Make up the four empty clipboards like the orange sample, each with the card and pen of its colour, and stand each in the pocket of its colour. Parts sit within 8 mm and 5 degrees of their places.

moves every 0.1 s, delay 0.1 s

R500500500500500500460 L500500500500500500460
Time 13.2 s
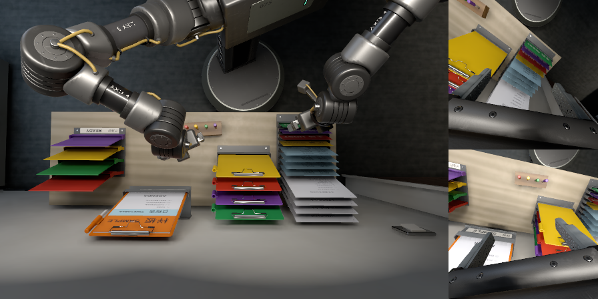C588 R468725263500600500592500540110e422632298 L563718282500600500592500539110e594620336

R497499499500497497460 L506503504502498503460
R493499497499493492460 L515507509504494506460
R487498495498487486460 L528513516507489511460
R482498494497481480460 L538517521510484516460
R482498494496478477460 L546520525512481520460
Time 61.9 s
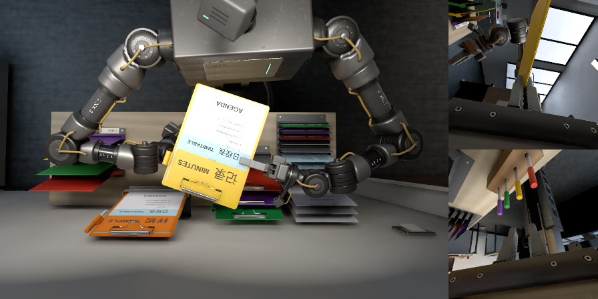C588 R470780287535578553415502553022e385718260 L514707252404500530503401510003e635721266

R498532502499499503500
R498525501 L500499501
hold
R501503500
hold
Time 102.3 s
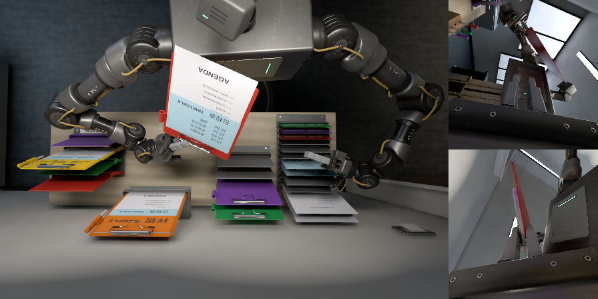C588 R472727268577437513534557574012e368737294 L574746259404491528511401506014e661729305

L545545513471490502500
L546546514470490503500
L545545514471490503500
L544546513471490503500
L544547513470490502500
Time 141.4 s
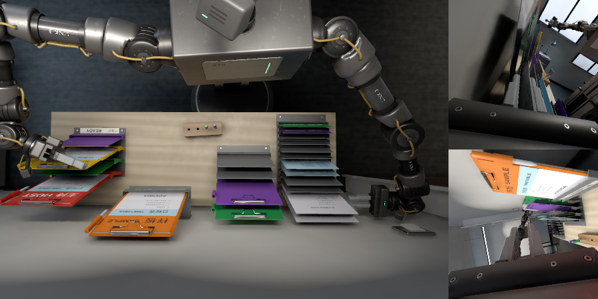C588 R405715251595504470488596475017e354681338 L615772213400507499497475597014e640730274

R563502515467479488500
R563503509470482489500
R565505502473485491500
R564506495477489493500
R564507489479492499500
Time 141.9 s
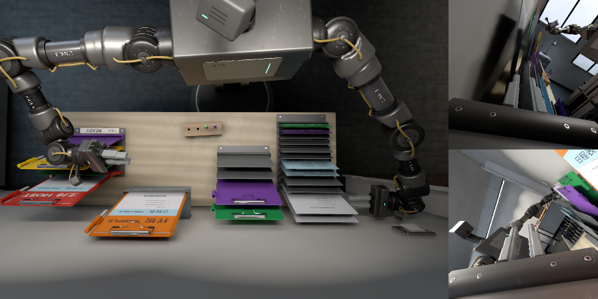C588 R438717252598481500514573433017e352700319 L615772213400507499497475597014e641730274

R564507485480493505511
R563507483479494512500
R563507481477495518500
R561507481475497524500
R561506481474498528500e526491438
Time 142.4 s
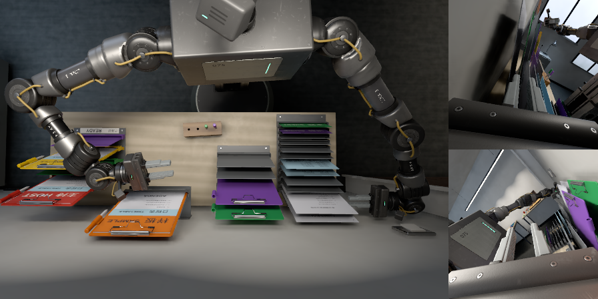C588 R467720244599505512509548413028e360712294 L615772213400507499497474597014e641730274

R559505481473499531500
R556505480473499532500
R554505480474500532500
R554505480474500532500
R550508478477500528500
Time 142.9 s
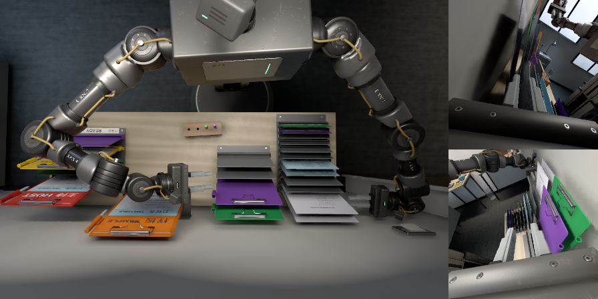C588 R498723234578562498497500400028e383697259 L615772213400507499497474597014e641730274

R545512476480500524500
R536520473486501516500
R526525471493501509500
R517526472498502504500
R511523476e515508492
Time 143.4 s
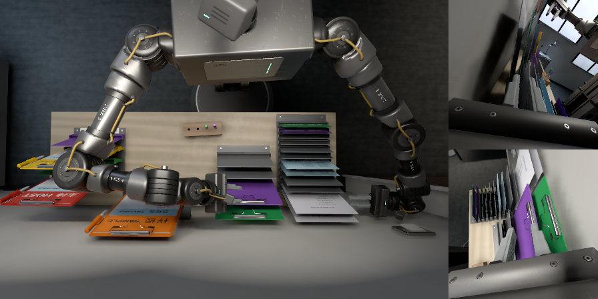C588 R513732222564576487500483401028e409689243 L616773213400507499497475597014e641730274

R506516484500501500500e508507496
hold
hold
hold
hold
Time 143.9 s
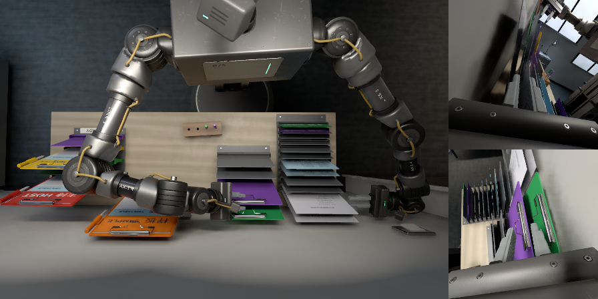C588 R515736218564576486499483402028e411691242 L616772213400507499497475597014e641730274

hold
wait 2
R500500500
hold
hold
R500510498 L494501500
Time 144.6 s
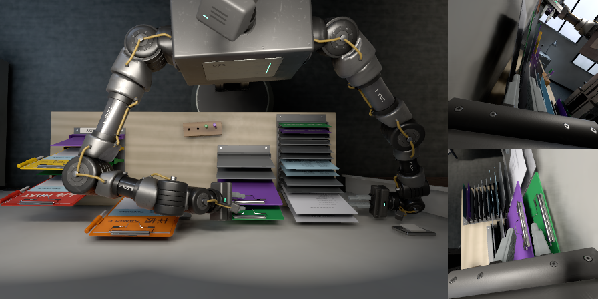C588 R515736218564576486499483401028e411691242 L616772213400507499497475597014e641730274

R500519497 L488501500500500499500
R500524497 L485502499
R500521498501500500500 L486501500
R500514503505500500500 L491500503498501500500
R500507509510500499500 L497498506497503500500
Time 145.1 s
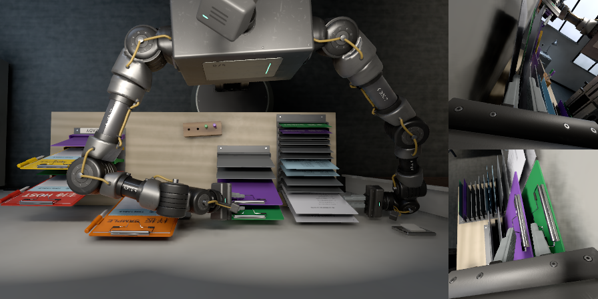C588 R515745217564576488499486401028e411697241 L610773214400508499497475597014e644728277

R500502516514500500500 L500499505497503501500
R500501520517500500500
R500500519516500500500 L500500500500500500500
R499501515514500500500
R500500509508500500500
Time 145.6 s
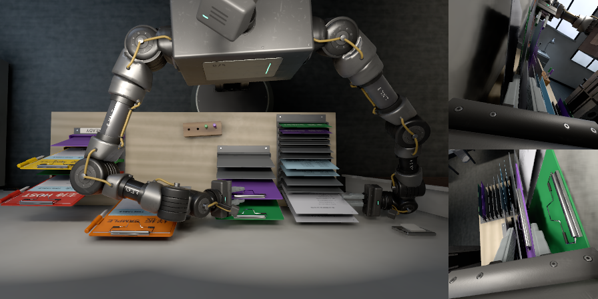C588 R515746225564576506499509400028e412699241 L610773215400507501500478597014e644728277

R500500504
hold
R500500500500500500472 L500500500500500500486
hold
hold
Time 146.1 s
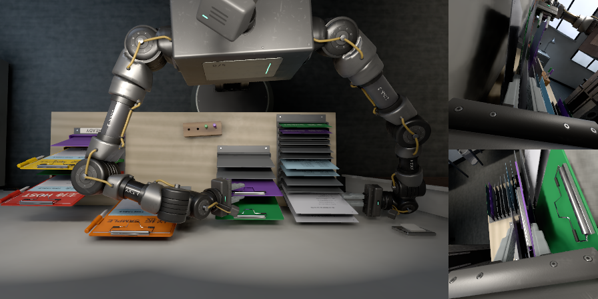C588 R515746226564576510499514401018e412699241 L610773215400507501500477597001e644728277

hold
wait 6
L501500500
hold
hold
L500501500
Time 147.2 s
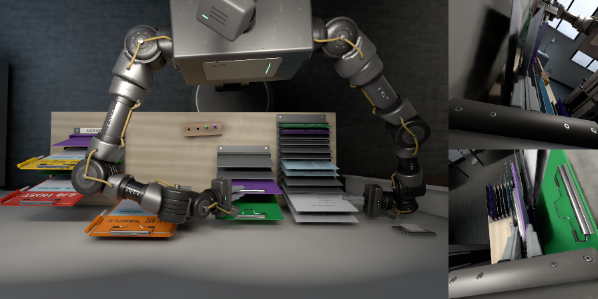C588 R515746226564576510499514401012e412699241 L610773215400507502500477597000e643728276

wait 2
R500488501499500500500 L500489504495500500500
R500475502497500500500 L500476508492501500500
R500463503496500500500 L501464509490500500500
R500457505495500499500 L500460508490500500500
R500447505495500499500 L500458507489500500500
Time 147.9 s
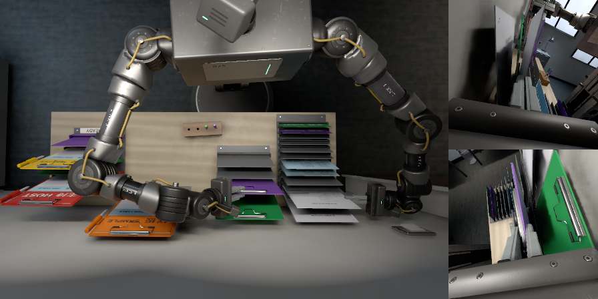C588 R515734227564576506499509400012e412691241 L610761218400507501500489599002e652720284

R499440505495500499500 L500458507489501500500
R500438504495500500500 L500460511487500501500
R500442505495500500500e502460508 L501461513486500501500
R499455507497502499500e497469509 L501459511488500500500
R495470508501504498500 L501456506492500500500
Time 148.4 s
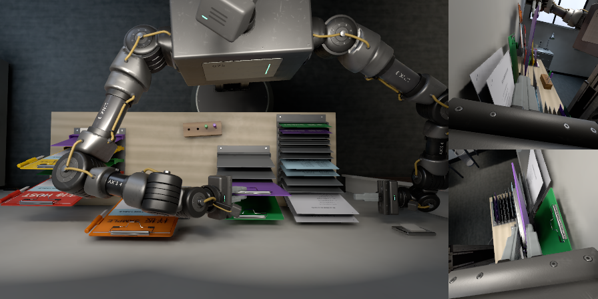C588 R515707229564577500499502400012e413672245 L610743222400507500501509600000e661708295

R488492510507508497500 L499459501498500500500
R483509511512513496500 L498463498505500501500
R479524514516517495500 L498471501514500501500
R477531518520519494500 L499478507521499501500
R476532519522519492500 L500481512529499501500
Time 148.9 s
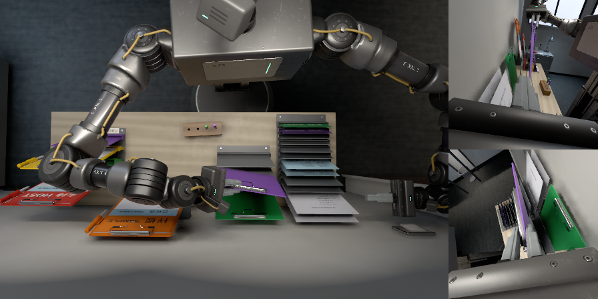C588 R508709235569573500478520404012e401681248 L610725223400507500500501600000e664701299

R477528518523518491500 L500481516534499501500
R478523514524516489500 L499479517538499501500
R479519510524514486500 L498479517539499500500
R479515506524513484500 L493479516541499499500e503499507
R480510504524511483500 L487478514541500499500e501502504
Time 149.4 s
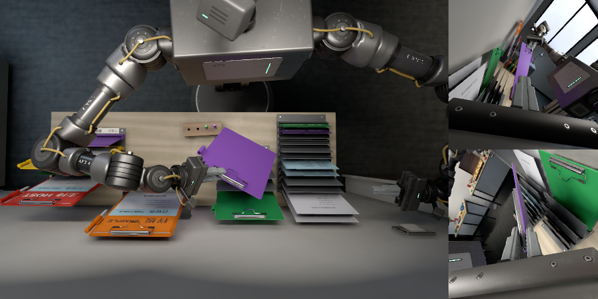C588 R497722243583556505462562431012e381703261 L610715231400506502498442582000e666700305

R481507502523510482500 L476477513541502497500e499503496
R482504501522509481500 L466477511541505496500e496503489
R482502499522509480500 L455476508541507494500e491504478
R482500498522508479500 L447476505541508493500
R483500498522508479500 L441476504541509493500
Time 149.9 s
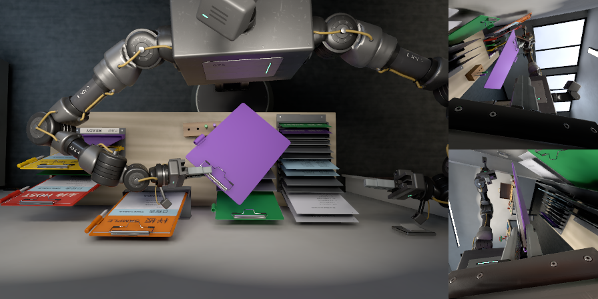C588 R488724243597523506480593468012e368718280 L594703236401509513495403524000e663702298

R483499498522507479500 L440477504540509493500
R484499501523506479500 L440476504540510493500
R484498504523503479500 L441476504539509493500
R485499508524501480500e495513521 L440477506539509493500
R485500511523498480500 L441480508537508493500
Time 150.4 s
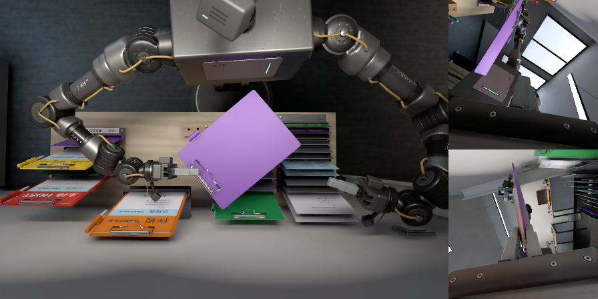C588 R479724244599485498515599508012e364727294 L563691238406505534480411458000e647711275

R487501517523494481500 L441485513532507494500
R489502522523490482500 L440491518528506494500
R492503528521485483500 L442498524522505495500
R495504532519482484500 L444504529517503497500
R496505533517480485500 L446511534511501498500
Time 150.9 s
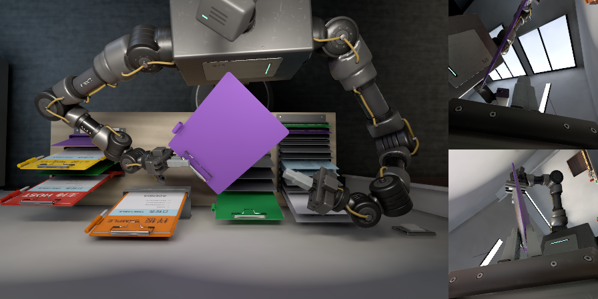C588 R473725256588453504538576553012e365737301 L530686249411495545465446424000e626728262

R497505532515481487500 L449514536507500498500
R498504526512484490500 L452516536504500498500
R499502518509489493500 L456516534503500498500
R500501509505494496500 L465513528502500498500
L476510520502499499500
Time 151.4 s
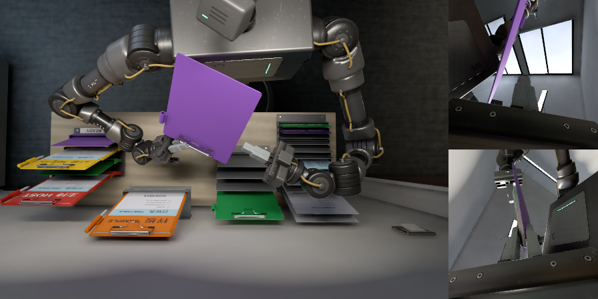C588 R472727267578438513534558574012e368745304 L509693265411493545463453420000e610741259

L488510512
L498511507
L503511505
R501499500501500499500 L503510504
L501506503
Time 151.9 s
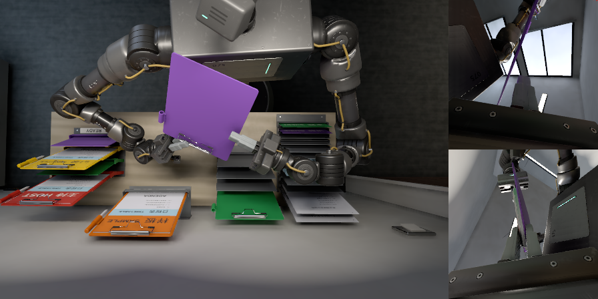C588 R472727267577438513533558574012e368745304 L505698270410493544464455419000e609745261

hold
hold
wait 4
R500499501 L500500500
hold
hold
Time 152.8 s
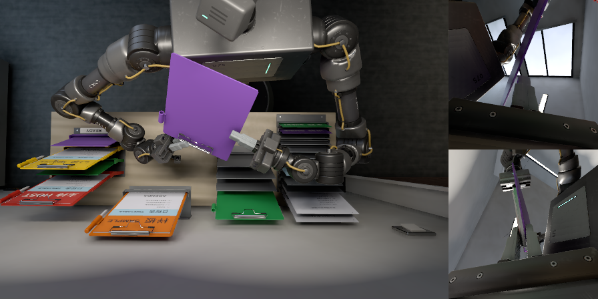C588 R472727267577438513534557575012e369746304 L505699270410493544463454419000e610746262

hold
L513497495496500505500
L527493488492499511500
L543489481487499517500
L554488477483498521500
L560493475479498521500
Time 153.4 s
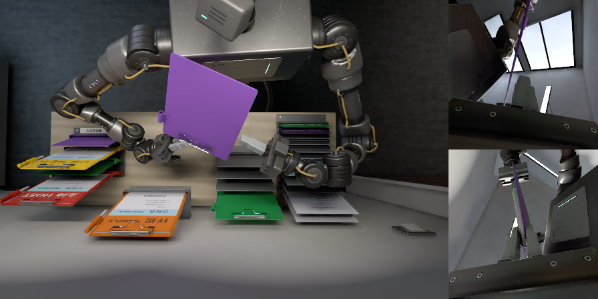C588 R472727267577438513534557575012e369746304 L517696265412484545473439426000e619748268

L560502477476497519514
L554510480474496515500
L547517483474495510500
L542522486474494506500
L540526488474493504500
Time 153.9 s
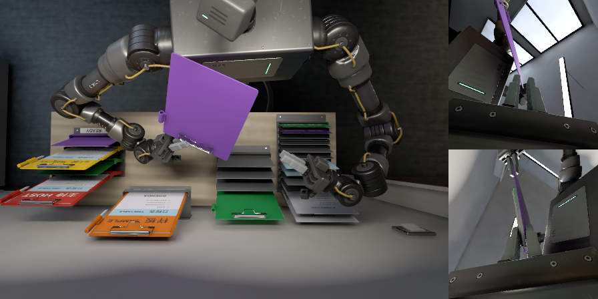C588 R472727267577438513534557575012e369746304 L544700254414481547497409458014e638739278

L538529489474493503500
L537532489474492502500
L536533489474492501500
L535533490473492500500
L535533490473492500500
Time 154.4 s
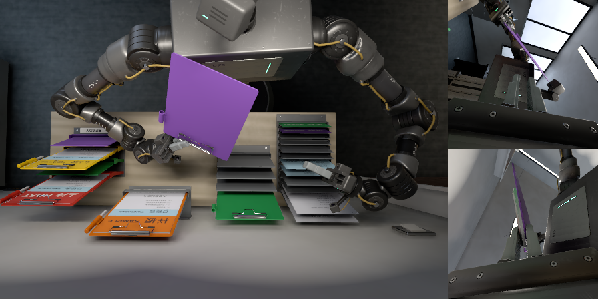C588 R472727267577438513534557575012e369746304 L563715248408496540505400501014e653723287

L535533489473492501500
L536532489473492501500
L536532489473491501500
L535533489473491500500
L535533490473492500500
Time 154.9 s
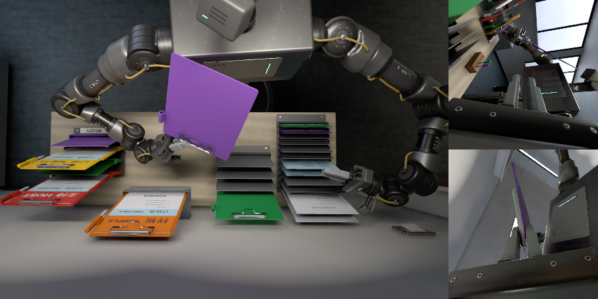C588 R472727267577438513534557575012e369746304 L583734242403511522502414551014e661713296

L535532490474492500500
L535532489474492501500
L535532488474492501500
L534532488475492501500
L534533486476493501500
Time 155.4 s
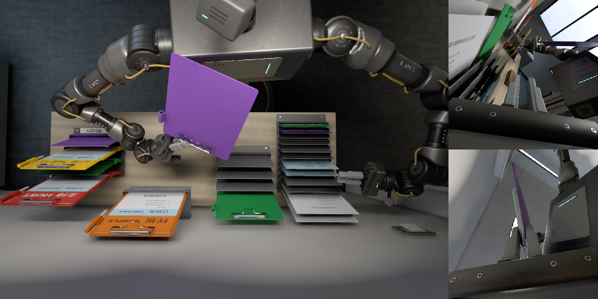C588 R472727267577438513534557575012e369746304 L599748236401514504495441581014e663713302

L532533483477494501500
L529532478480495501500
L525532474483497502500
L518530468489501502500
L512527464495504502500
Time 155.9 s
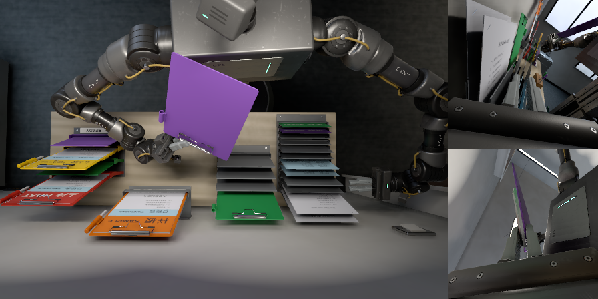C588 R472727268577438513534557575012e369746304 L615766224401510492490474596014e657719291

L506521465499505502500
L502516472500505501500
L499508485
L498502495
R501499502
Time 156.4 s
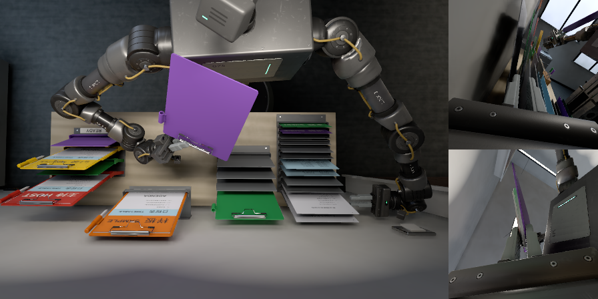C588 R472727267577437513534557575012e369746304 L617773213400509498496475597014e638729272

hold
hold
hold
hold
L500500500
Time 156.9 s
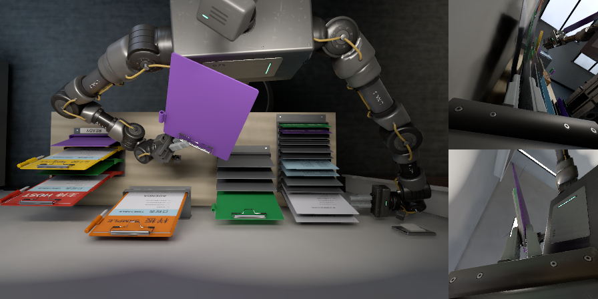C588 R472727267577438513534557575012e369746304 L617773213400508498496475597014e638729272

L500500500
hold
hold
L493500500
L486500500
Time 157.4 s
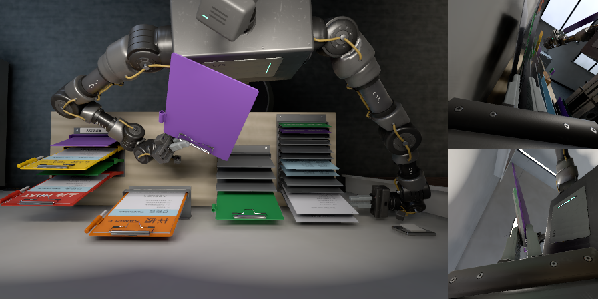C588 R472727267577438513534557575012e369746304 L616773213400508498496475597014e639729272

L484500500
L486500500500501500500
L492500503499502501500
L497499506497503501500
hold
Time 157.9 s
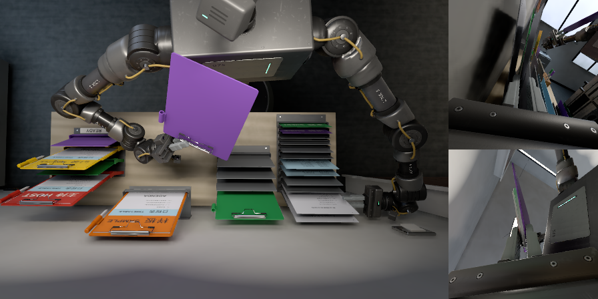C588 R472727267577438513534557575012e369746304 L610773214400507500499476597014e641727274

hold
L500499501
L499499501500501500486
L500500500
L500500500
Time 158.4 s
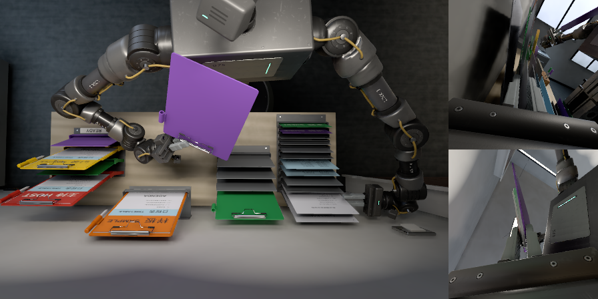C588 R472727267577438513534557575012e369746304 L610773215400507502500477597001e641727274

L500500500
hold
hold
L500494502498500500500
L499485505494500500500
L499475507492500501500
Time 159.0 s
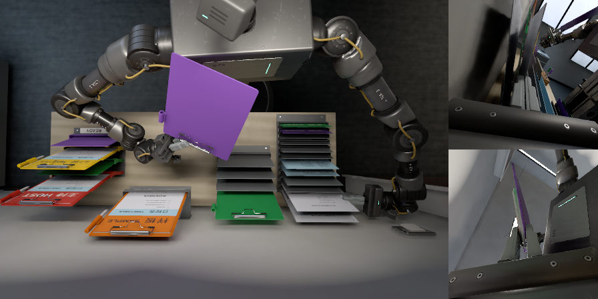C588 R472727267577438513534557575012e369746304 L610771215400507502500480598000e644725276

L500470508491501501500
L500469506492501500500
L500471502494500500500
L500478500
hold
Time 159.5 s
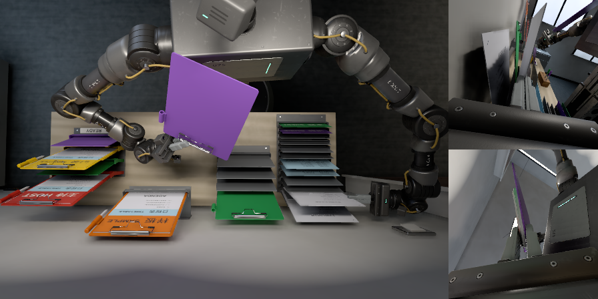C588 R472727267577438513534557575012e369746304 L610757217400507501501491600000e653716283

L500497500
hold
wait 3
L500500501
L501500501
hold
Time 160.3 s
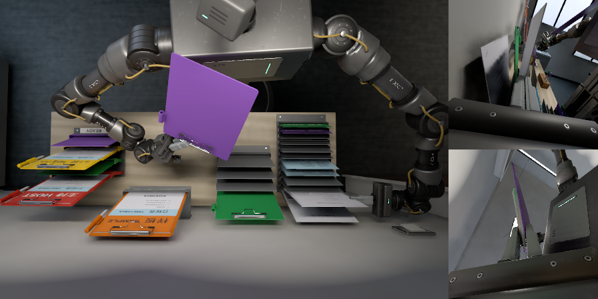C588 R472727267577438513534557575012e369746304 L610756218400507501501491600000e653715283

hold
hold
L500487505495500500500
L500475509491500500500
L500465513487500501500
L499462514486501501500
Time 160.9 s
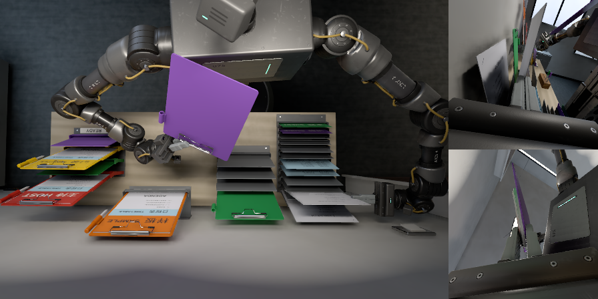C588 R472727267577438513534557575012e369746304 L610748220400507501501502600000e658711289

L500458510488500500500
L500457504492500500500
L500459500499500501500
L500464499506500501500
L500471503514500501500
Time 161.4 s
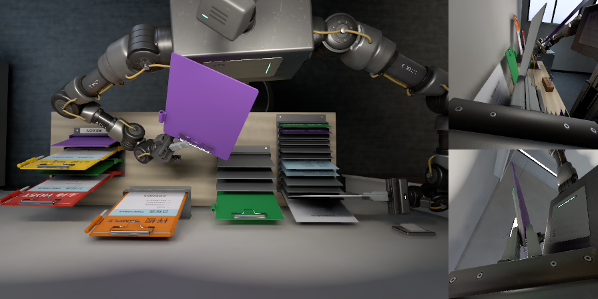C588 R472727267577438513534557575012e369746304 L610728223400507500501510599000e662703296

L500478507521499501500
L500481512529499501500
L500481515535499501500e503497507
L499480517538499501500e503498508
L497479517539499501500e503501509
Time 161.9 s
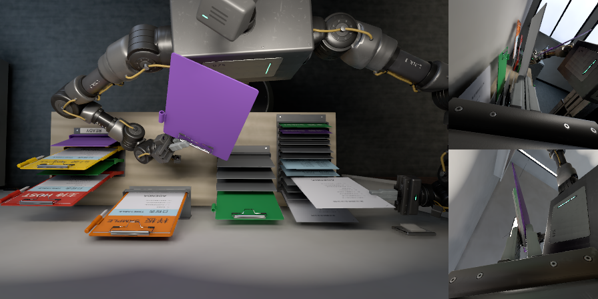C588 R472727267577438513534557575012e369746304 L610718228400506501499466594000e664700300

L493478516540499500500e503503508
L487478515540500499500e501506503
L476478512541503497500e498507494
L465477510541505496500e494511486
L454476507541507494500
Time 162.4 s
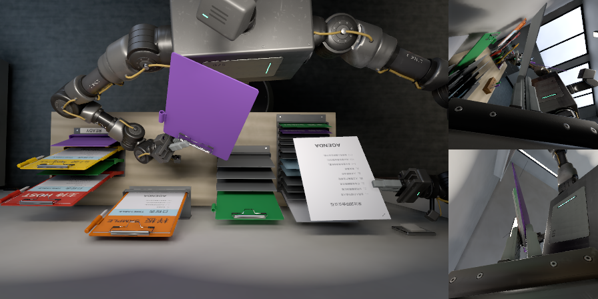C588 R472727268577438513534557575012e369746304 L601706235401507508497410543000e664704300

L447475505541508494500
L442476504541509493500e479513463
L441477504540509493500e475515460
L440476504540509493500e469517456
L440476504540509493500
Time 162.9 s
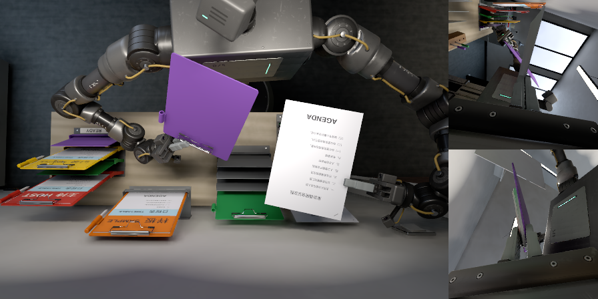C588 R472727267577438513534557575012e369746304 L575696238404508526487402483000e652711281

L440477505539509493500
L440480507537509494500
L439485513533508494500
L441491518528506495500
L442498525522504496500
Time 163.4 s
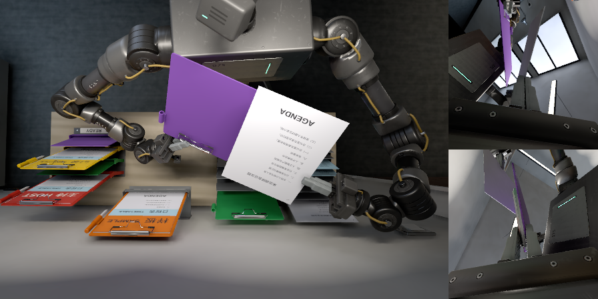C588 R472727267577438513534557575012e369745304 L545686242409498542470433432000e629725262

L444504530516503497500
L447510534511502497500
L449514536507501498500
L452516536504500498500
L456515534503500499500
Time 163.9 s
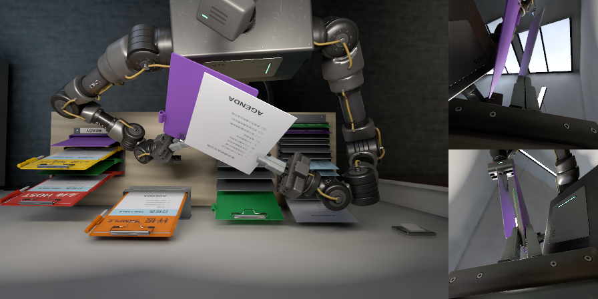C588 R472727267577438513534557575012e369745304 L517690258411493545464451420000e609742259

L465513528502500499500
L475511521502500499500
L488510512
L498511507
L503511505
